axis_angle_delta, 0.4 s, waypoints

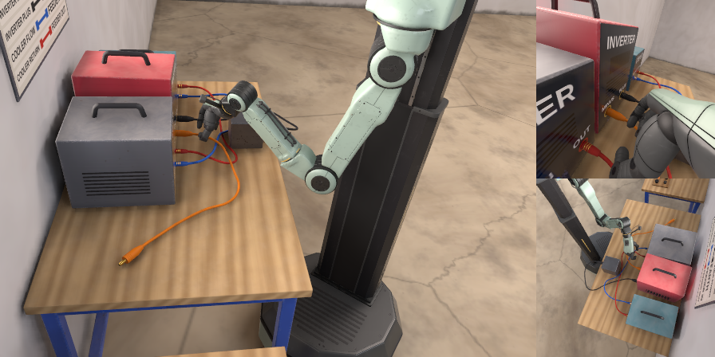R 196 -532 918, 29 -30 -91, -70 -71 1, 24, tips 22 26 129, 22 86 131, 8 53 89, -13 48 80. Base. Camera 1158 296 1725, -69 -39 -61, -55 83 8

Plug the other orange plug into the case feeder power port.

position: 10.4 10.4 -0.7; rotation: 0.14 0.08 0.99 7.8; gripper: 2.5; thumb: 0.0 0.0 0.0; index: 0.0 0.0 -0.1; middle: 0.0 0.0 0.0; ring: 0.0 0.0 -0.1
base: 0.0 0.0 0.0
